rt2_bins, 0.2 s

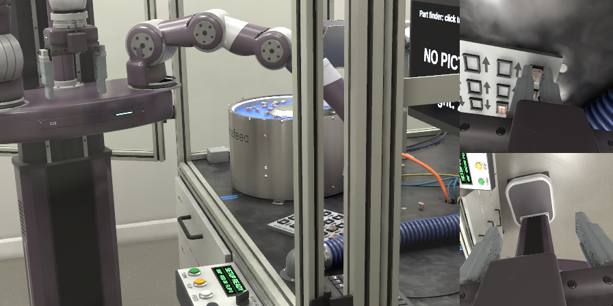R 337 -93 402, 0 0 -100, 0 -100 0, 94. L 443 544 32, 0 0 -100, 97 25 0, 12. Base. Camera 1789 -535 673, -85 46 -27, 48 88 -4

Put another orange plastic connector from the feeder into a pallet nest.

0 128 128 128 128 128 128 0 128 127 128 128 128 128 231 128 128 128
